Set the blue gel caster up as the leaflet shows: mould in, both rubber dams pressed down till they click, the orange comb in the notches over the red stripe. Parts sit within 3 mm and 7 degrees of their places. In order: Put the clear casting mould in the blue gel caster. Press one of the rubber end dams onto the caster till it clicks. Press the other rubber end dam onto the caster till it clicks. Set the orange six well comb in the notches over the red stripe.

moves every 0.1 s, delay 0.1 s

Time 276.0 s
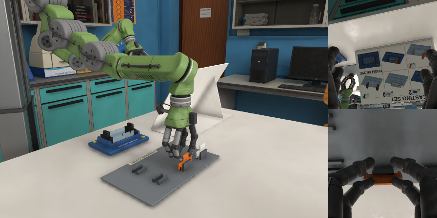C516 R506588419502600497564501577014t519485644i518515644m482521646r482480646e446515468 L470542590542583464577488562126t518574647i518426647m482426647r482574647e385532601

Rt500503500i500495499m500486496r500514496
Rt500491504i500511505m500499501r500500501
hold
Rm500498501r500501501
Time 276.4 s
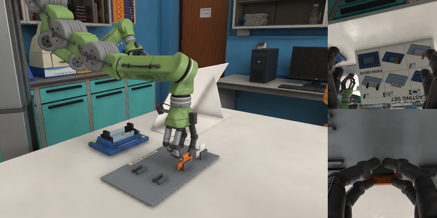C516 R506588419502600497564501577007t519487644i518510643m482521646r482479646e446515468 L470542590542583464577488562126t518574647i518426647m482426647r482574647e385532601

hold
R498496501m500496500r500503500
R498493501
R499492501
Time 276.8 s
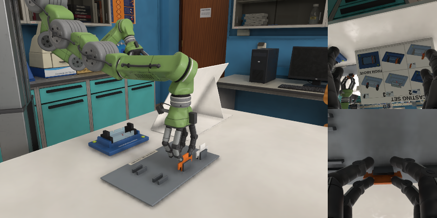C516 R506588419502600497564501577023t519480647i518520647m482522648r482478648e446515468 L469542590542583464577488562126t518574647i518426647m482426647r482574647e385532601

R499491501m500496499r500504499
R498492501
R498492501r500505498
Rm500495498
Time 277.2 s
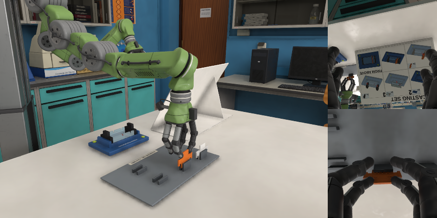C516 R506585419503600497564501577023t519480647i518520647m482521648r482478648e446515468 L470542590542583464577488562126t518574647i518426647m482426647r482574647e385532601

Rr500505498
hold
Rm500495498r500506499
hold
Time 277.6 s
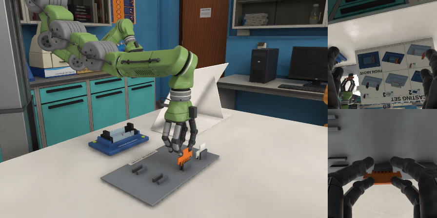C516 R506584419502600497564501577023t519480647i518520647m482521647r482479647e446515468 L470542590542583464577488562126t518574647i518426647m482426647r482574647e385532601

Rm500494498r500506498
Re501502500
R498497501r500507498
R498492501e501503500 Le502500500
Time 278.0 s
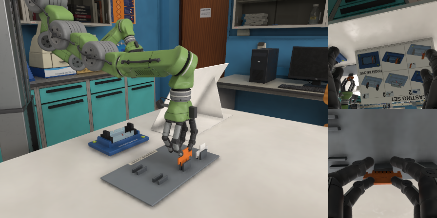C516 R506584419502600497564501577023t519480647i518520647m482521647r482479647e446516468 L469543590542583464577488562126t518574647i518426647m482426647r482574647e385533601

R498485501500499500500m500493498r500507498e501500500
R495483504500496500500e498501502
R491485508500493500500e495504505
R488489512500489501500r500508498e493508507
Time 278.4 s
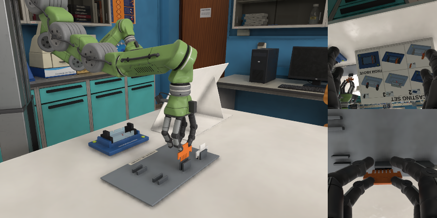C516 R506579419503600497562501578023t519480647i518520647m482521647r482479647e445516468 L470542590542583464577488562126t518574647i518426647m482426647r482574647e385532601

R486492513501487501500e491507508
R487495513501486500500m500492498e490506508
R488497513500486500500
R488499513500486501500
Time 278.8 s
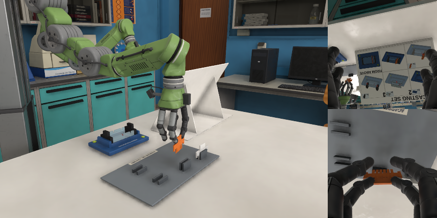C516 R502576424503600498545501589023t519480647i518520647m482521647r482479647e439521473 L469542590542583464577488562126t518574647i518426647m482426647r482574647e385532601

R488499512500486500500
R487500512500485500500m500491497r500509497
R487500512500485500500
R487499513500486501500
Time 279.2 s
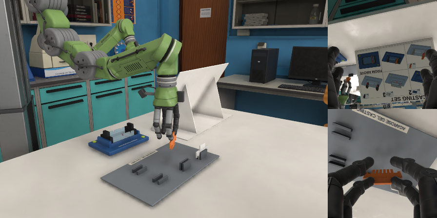C516 R499576428504600498527501596023t519480647i518520647m482521647r482479647e435524476 L470542590542584464577488562126t518574647i518426647m482426647r482574647e385532601

R487498513500486501500
R488499513500485500500
R488500513501485500500m500491497
R487500513501486501500r500510497
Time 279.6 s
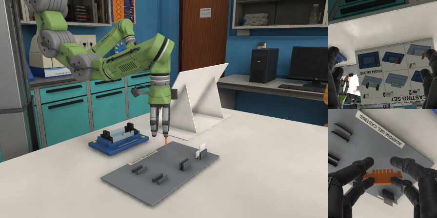C516 R496576434504600499503501600023t519480647i518520647m482521647r482479647e429527481 L470542590542583464577488562126t518574647i518426647m482426647r482574647e385532601

R487499512500486500500m500490497
R486499512500486500500
R485498512500486500500
R485498513500486500500
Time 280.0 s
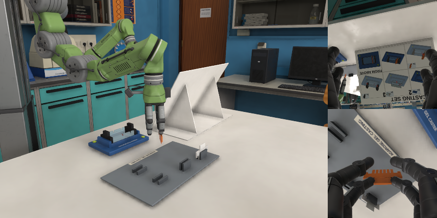C516 R492576439504600500482501598023t519480647i518520647m482521647r482479647e424528485 L470542590542583464577488562126t518574647i518426647m482426647r482574647e385532601

R485499514500486501500
R487499515500486501500
R488500515500486500500m500489497r500511497
R487501514500486500500
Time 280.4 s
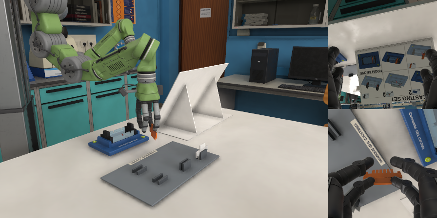C516 R488576446504600500462501592023t519480647i518520647m482521647r482479647e418529489 L469542590542583464577488562126t518574647i518426647m482426647r482574647e385532601

R486501514500486500500
R486500514501486500500
R486499514501486500500
R485499514500486500500
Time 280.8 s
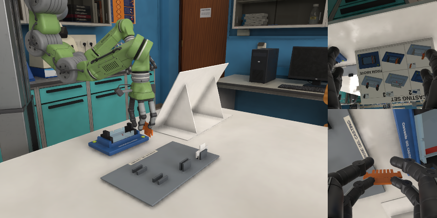C516 R485576452504600501445501584023t519480647i518520647m482521647r482479647e413530492 L470542590542583464577488562126t518574647i518426647m482426647r482574647e385532601

R485500514500487501500
R485501513500490501500m500488497r500512497
R485501513500493500500
R484501513500496500500r500512496
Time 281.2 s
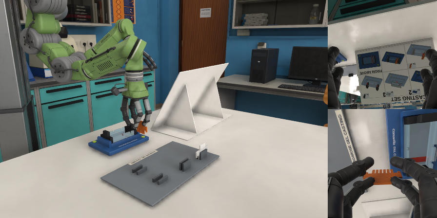C516 R480576458503600502431501572023t519480647i518520647m482521647r482479647e407530496 L469542590542583464577488562126t518574647i518426647m482426647r482574647e385532601

R484500513500498500500m500488496
R484500513500499500500
R485500513500499500500
R485500513501498501500
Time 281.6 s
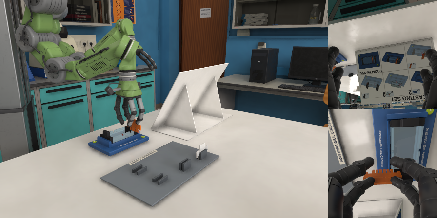C516 R473577465504600501428502569023t519480647i518520647m482521647r482480647e398531501 L469542590542583464577488562126t518574647i518426647m482426647r482574647e385532601

R485501513
R485502513500499500500m500487496
R485504512m500487495r500512495
R490503507
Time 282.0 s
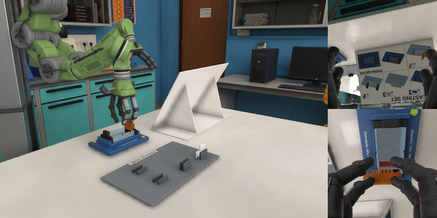C516 R468577470503600502426501568023t519480647i518520647m482521647r482479647e393531503 L469542590542583464577488562126t518574647i518426647m482426647r482574647e385532601

R496501503r500513495
Rr500513496
hold
hold
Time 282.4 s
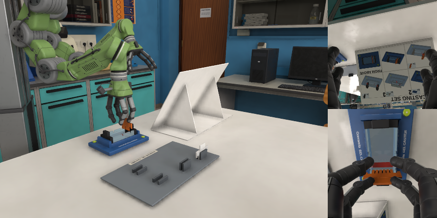C516 R466578472504600502426502567023t519480647i518520647m482520647r482479646e390532504 L469542590542583464577488562126t518574647i518426647m482426647r482574647e385532601

Rr500514496
hold
R499500499
R499500499
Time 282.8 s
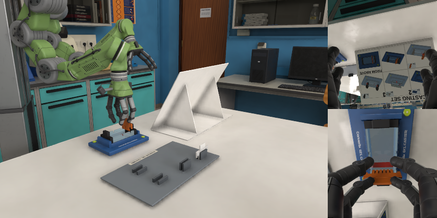C516 R466578472503600502426501568023t519480647i518520647m482520646r482479647e390532504 L469542590542583464577488562126t518574647i518426647m482426647r482574647e385532601

Rm500487496
hold
hold
R499501501r500515496
R498502502
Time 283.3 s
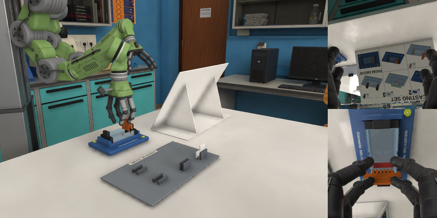C516 R466578471503600502426501568023t519480647i518520647m482520647r482479647e390532504 L470542590542583464577488562126t518574647i518426647m482426647r482574647e385532601

R498503502r500515495
R499503501
R499502501m500486495
R499502501
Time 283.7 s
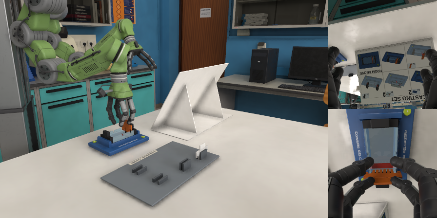C516 R466580472503600502426501568023t519480647i518520647m482521647r482480647e390533504 L469542590542583464577488562126t518574647i518426647m482426647r482574647e385532601

R499501500500501499500
R499500500
hold
hold
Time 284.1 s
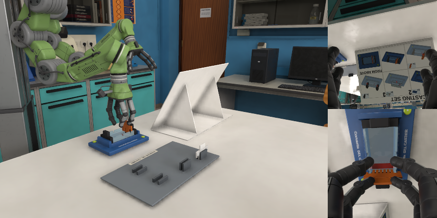C516 R466580472504600502427502568023t519480647i518520647m482521647r482480647e389533504 L469542590542583464577488562126t518574647i518426647m482426647r482574647e385532601

R499501500m500485495r500515494
R499503499
R500503499
R500502500
R499502500
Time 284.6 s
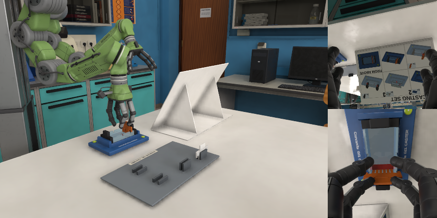C516 R466582472504600502427502568023t519480647i518520647m482521647r482480646e389534504 L469542590542583464577488562126t518574647i518426647m482426647r482574647e385532601

R499502500
R498502500
R498502500
R498503500
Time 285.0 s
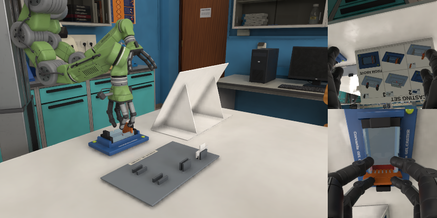C516 R466583472504600502427502568023t519480647i518520647m482521647r482480646e389534505 L469542590542583464577488562126t518574647i518426647m482426647r482574647e385532601

R499503500m500484495
R499503500
R499503501
Rm500484494r500515495
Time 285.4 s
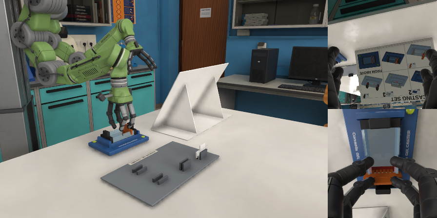C516 R466584472504600502427502568023t519480647i518520647m482521647r482480646e389535505 L469542590542583464577488562126t518574647i518426647m482426647r482574647e385532601

hold
Rr500516495
hold
Rt500497500i500503500m500487495r500513495
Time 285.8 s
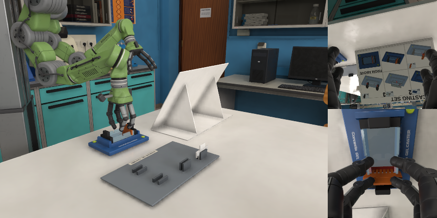C516 R466584472504600502427502568023t519480647i518520647m482520646r482479647e389535505 L469542590542583464577488562126t518574647i518426647m482426647r482574647e385532601

Rt500491500i500508500m500494496r500507496
Rt500487500i500514500m500501497r500499497
Rt500488500i500513500m500506498r500495498
Rm500508500r500493499
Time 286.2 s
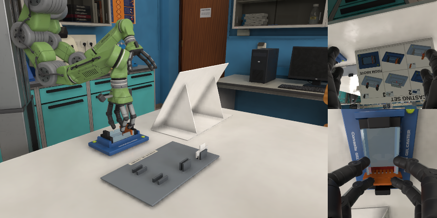C516 R466585472504600502427502568039t519472647i518527647m482521645r482479645e389535505 L470542590542583464577488562126t518574647i518426647m482426647r482574647e385532601

Rm500510501r500491501
Rm500510502r500490502
Rm500507502r500492502
Rm500505502
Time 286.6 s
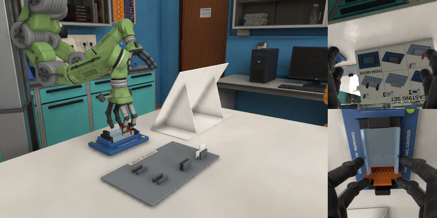C516 R466585472504600502427502568054t519465647i518535647m482531645r482469645e389535505 L469542590542583464577488562126t518574647i518426647m482426647r482574647e385532601

Rm500504501
Rm500504501
hold
hold
Rm500503501
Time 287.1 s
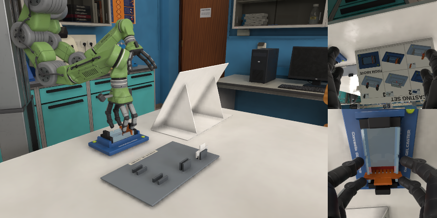C516 R466584472504600502427502568054t519465647i518535647m482535646r482465646e389535505 L469542590542583464577488562126t518574647i518426647m482426647r482574647e385532601

hold
R499499500t500494500i500505500m500508500r500493500
R499494500t500489500i500511500m500516500r500486500
R498490500t500485500i500516500m500520499r500483500
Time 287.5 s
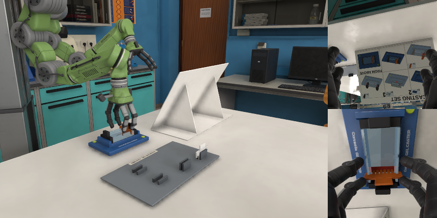C516 R466584472504600502427502568060t519461647i518538647m482540647r482462646e389534505 L469542590542583464577488562126t518574647i518426647m482426647r482574647e385532601

R498489500t500483500i500518500m500516499r500483500
R498489500t500485500i500516500m500512500r500486500
R500488500m500506500
R500490500
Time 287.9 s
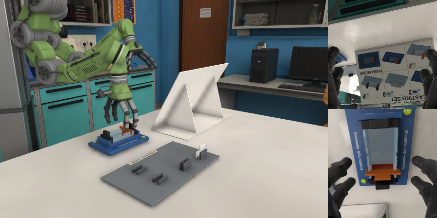C516 R466580472504600502427502568097t519443647i518556647m482558647r482443647e389533505 L469542590542583464577488562126t518574647i518426647m482426647r482574647e385532601

hold
hold
hold
hold
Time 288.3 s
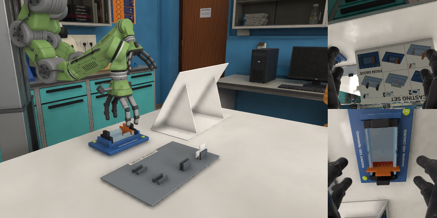C516 R466578472504600502427502568105t519439647i518561647m482561647r482439647e390532504 L469542590542583464577488562126t518574647i518426647m482426647r482574647e385532601

R505497493t500495500i500505500m500505500r500495500
R511494487t500492500i500511499m500511500r500489500
R514493484t500492501i500512500m500512500r500488500
R514493484t500494501
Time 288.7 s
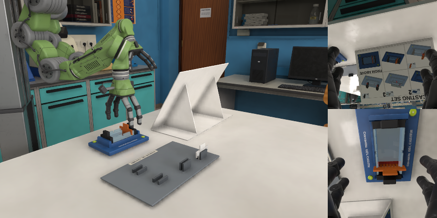C516 R469576468504600502427502568119t519433647i518568647m482569647r482431647e393531503 L469542590542583464577488562126t518574647i518426647m482426647r482574647e385532601

R512490485t500494500i500503500
R510486487t500496499
R510484488
R510484490
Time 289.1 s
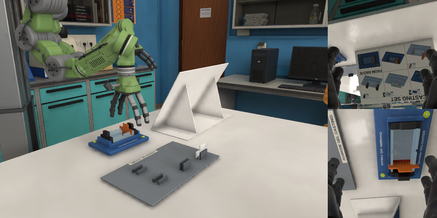C516 R475571461504600502427501568126t519426647i518574647m482574647r482426647e402528498 L470542590542583464577488562126t518574647i518426647m482426647r482574647e385532601

R510484489e513484493
R510484489e512481493
R510483489
R510484489
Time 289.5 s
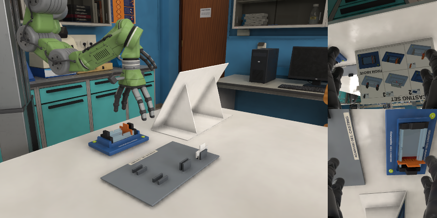C516 R479565457504600502427501568126t519426647i518574647m482574647r482426647e406522496 L469542590542583464577488562126t518574647i518426647m482426647r482574647e385532601

R506490493
hold
hold
hold
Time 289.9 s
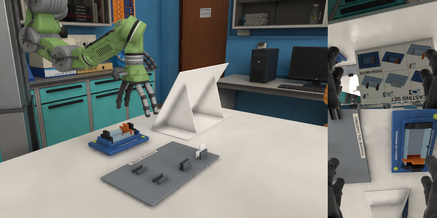C516 R482562455504600502427502568126t519426647i518574647m482574647r482426647e410519494 L470542590542583464577488562126t518574647i518426647m482426647r482574647e385532601

hold
hold
hold
hold
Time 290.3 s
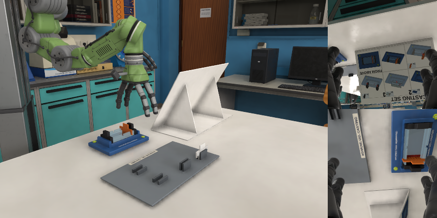C516 R482562455504600502427502568126t519426647i518574647m482574647r482426647e410519494 L469542590542583464577488562126t518574647i518426647m482426647r482574647e385532601

hold
hold
hold
hold
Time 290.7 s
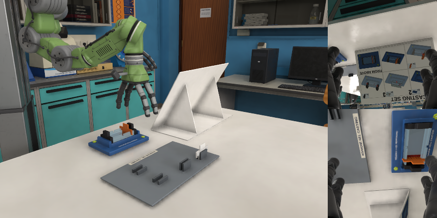C516 R482562455504600502427502568126t519426647i518574647m482574647r482426647e410519494 L469542590542583464577488562126t518574647i518426647m482426647r482574647e385532601

hold
hold
hold
hold
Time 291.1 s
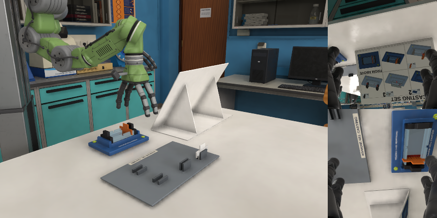C516 R482562455504600502427502568126t519426647i518574647m482574647r482426647e410519494 L469542590542583464577488562126t518574647i518426647m482426647r482574647e385532601

done
